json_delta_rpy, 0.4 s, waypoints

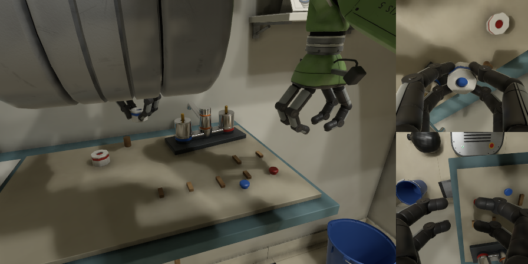R 344 -138 137, 0 0 -100, 0 100 0, 35, tips 19 -26 131, 18 25 131, -18 24 130, -18 -25 131. L 580 199 132, 0 0 -100, 59 81 0, 19, tips 20 17 144, 18 -18 145, -18 -18 145, -18 18 145. Base. Camera -35 187 336, 89 -21 -41, -24 -97 -3

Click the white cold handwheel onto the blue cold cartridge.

{"right": {"position": {"x": 0.4, "y": -0.1, "z": -0.1}, "thumb": {"thumb_x": 0.0, "thumb_y": 0.1, "thumb_z": 0.0}, "index": {"index_x": 0.0, "index_y": -0.2, "index_z": -0.1}, "middle": {"middle_x": 0.0, "middle_y": -0.5, "middle_z": -0.2}, "ring": {"ring_x": 0.0, "ring_y": -0.2, "ring_z": 0.1}}, "left": {"position": {"x": 10.2, "y": -88.8, "z": 18.5}, "rotation": {"roll": -0.3, "pitch": 0.1, "yaw": -6.4}, "grip": 0.03, "thumb": {"thumb_x": -2.1, "thumb_y": -17.4, "thumb_z": -8.4}, "index": {"index_x": 1.0, "index_y": 29.0, "index_z": -14.5}, "middle": {"middle_x": 1.0, "middle_y": 27.4, "middle_z": -13.5}, "ring": {"ring_x": 1.0, "ring_y": -29.0, "ring_z": -14.5}}, "base": {"forward": 0.1, "left": -0.1, "turn_left": 0.0}}
